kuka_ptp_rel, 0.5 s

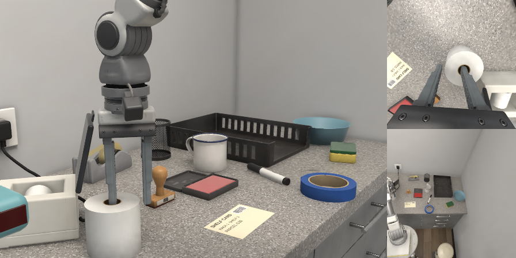R joints -20 45 -8 94 9 41 50, 529 131 85, 0 0 -100, 67 74 0, 40. Torso joints 429. Camera 58 560 333, 61 -76 -22, -78 -63 0

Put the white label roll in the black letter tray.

PTP_REL {A1 0.34, A2 2.78, A3 0.42, A4 -0.34, A5 0.40, A6 -2.45, A7 -0.33}
